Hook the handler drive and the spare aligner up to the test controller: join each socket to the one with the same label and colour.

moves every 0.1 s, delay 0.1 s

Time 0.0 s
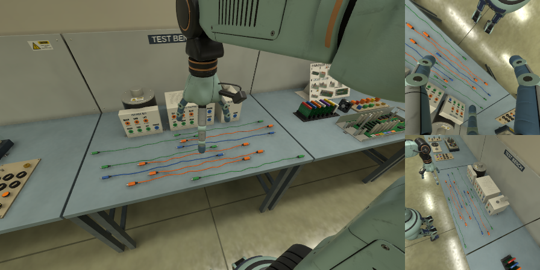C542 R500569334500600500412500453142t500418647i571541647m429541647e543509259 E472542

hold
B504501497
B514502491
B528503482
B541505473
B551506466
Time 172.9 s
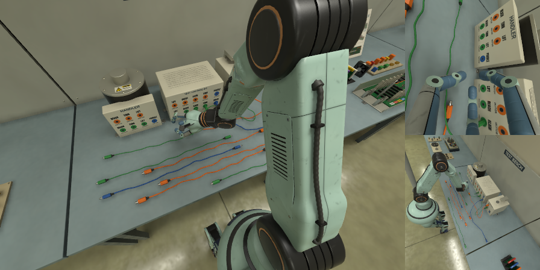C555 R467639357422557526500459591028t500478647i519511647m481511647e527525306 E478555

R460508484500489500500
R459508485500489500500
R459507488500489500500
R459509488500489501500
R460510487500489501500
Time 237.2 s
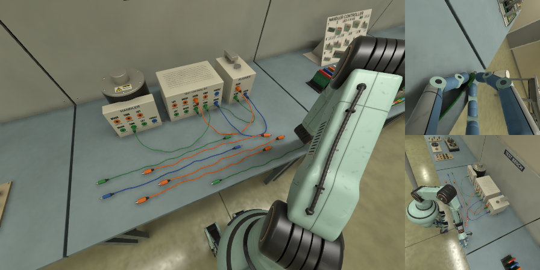C555 R651662360576557531559459430014t500484646i511507647m487508647e582545321 E478555

Rt500502499i498499498m505496497
hold
Rt500504498i496498498m506495497
Ri497498499m505495498
hold
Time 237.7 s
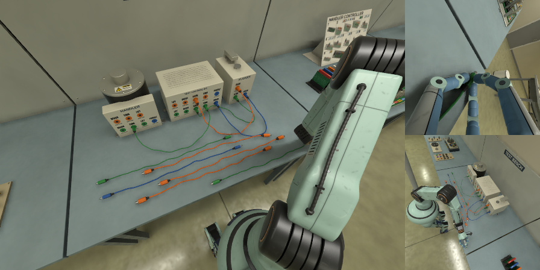C555 R651663360576557531559459430010t500485646i509505645m489508647e582545321 E478555

hold
hold
R501491499t500504499i499499500m505494497
R500480499m506493497
R494469502500495500500i499500500m504494497
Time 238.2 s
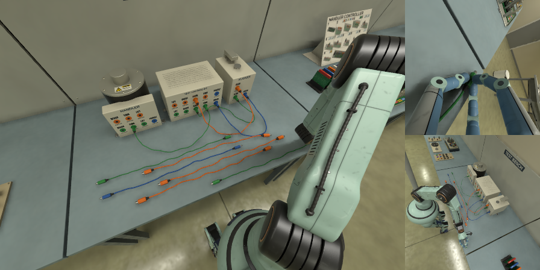C555 R651660359576557531559459431009t500485646i507504644m489508647e582543320 E478555

R487462505500490500500i500501500
R480460507500488500500
R475462510500488500500
R470466512500488500500m503494498
R467469513500488500500
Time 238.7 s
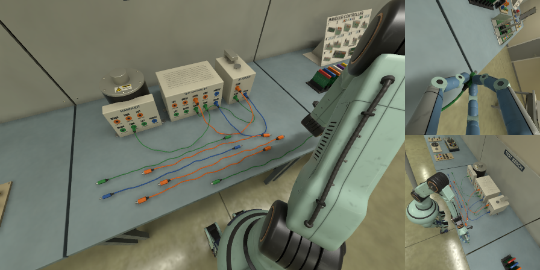C555 R641640364569557544571459443009t500485647i507504644m489508647e573528309 E478555

R467472513500488500500
R469475513500488500500t500505498i500499500m505493497
R467477515500487500500i499499500
R464476517500487500500
R462476517500488500500
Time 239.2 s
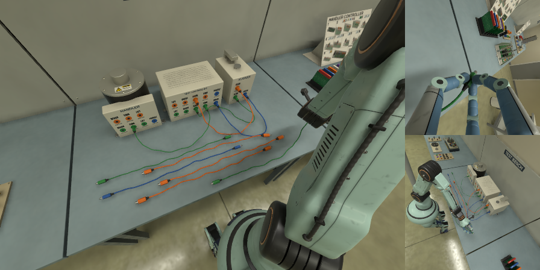C555 R622626371557557559582458461008t500485647i506504644m488508647e561517297 E478555

R462477515500488501500
R462480514500487501500
R461483514500487500500
R460486513500487500500
R459488512500487501500
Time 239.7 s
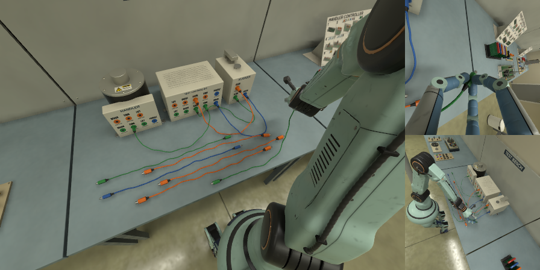C555 R601615380542557570589458481008t500485647i506504644m488508647e552511287 E478555

R459493508500488501500
R460497506500488500500
R458498505500487500500
R456500504500487501500
R455501503500488501500
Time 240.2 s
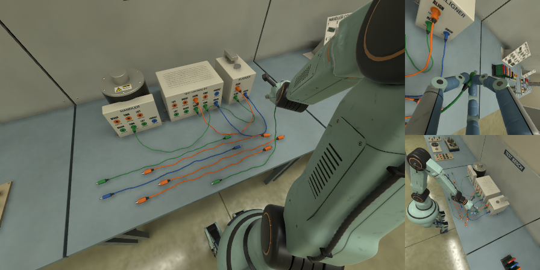C555 R578612384525557578591458502008t500485647i506504644m488508647e547509282 E478555

R455500503500488500500
R454501502500488500500
R452502500500488501500
R453501499500488501500
R453501498500488500500
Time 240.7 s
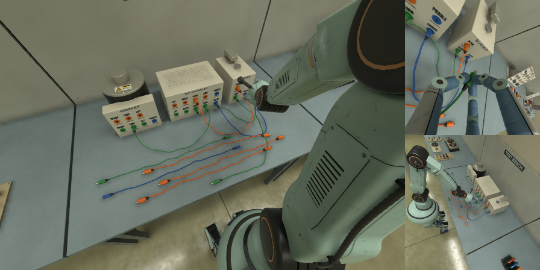C555 R552612384507558581589459521008t500485647i506504644m488508647e544508279 E478555

R454501497500488500500
R455501496500488501500
R457501494500487501500
R458501493500488501500
R458503492500491500500
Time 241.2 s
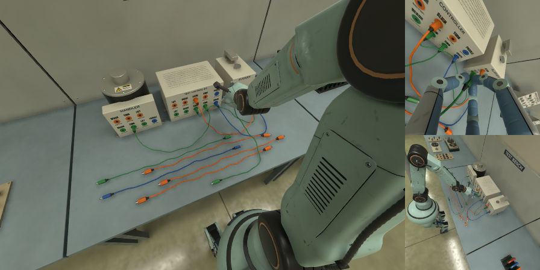C555 R527613382489557581582458540008t500485647i506504644m488508647e541508278 E478555

R456507491500493500500
R456511489500494501500m504494497
R455515487500494501500t500504498i501501500m503494497
R456518487500494500500
R457521487500494500500
